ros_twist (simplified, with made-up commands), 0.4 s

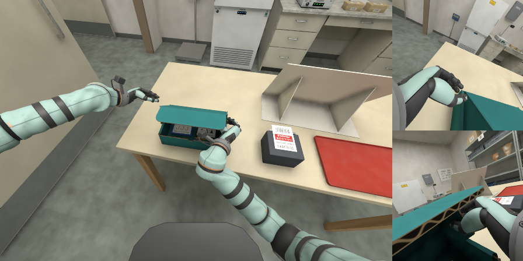R 511 -111 905, 93 11 -34, 19 -96 20, 0, tips 14 33 104, 19 45 105, 3 42 103. L 606 160 929, 4 -89 -45, -93 -19 31, 12, tips 13 -27 104, 18 -51 105, 4 -52 105. Base. Head 0 45. Camera 152 1 1333, 59 0 -81, 0 -100 0

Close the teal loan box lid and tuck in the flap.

right_twist: {linear: {x: 0.000, y: -0.001, z: 0.000}, angular: {x: 0.00, y: 0.00, z: 0.00}}
right_gripper: {position: 0.000}
right_thumb: {thumb_x: 0.006, thumb_y: -0.005, thumb_z: 0.005}
right_index: {index_x: -0.001, index_y: 0.005, index_z: 0.004}
right_middle: {middle_x: 0.000, middle_y: 0.000, middle_z: 0.000}
left_twist: {linear: {x: -0.022, y: -0.132, z: -0.031}, angular: {x: -0.03, y: 0.11, z: -0.13}}
left_gripper: {position: 0.010}
left_thumb: {thumb_x: -0.001, thumb_y: 0.002, thumb_z: 0.002}
left_index: {index_x: 0.000, index_y: -0.002, index_z: 0.000}
left_middle: {middle_x: 0.000, middle_y: 0.004, middle_z: 0.000}
cmd_vel: {linear: {x: 0.000, y: 0.000}, angular: {z: 0.000}}
head: {pan: 0.00, tilt: 0.00}
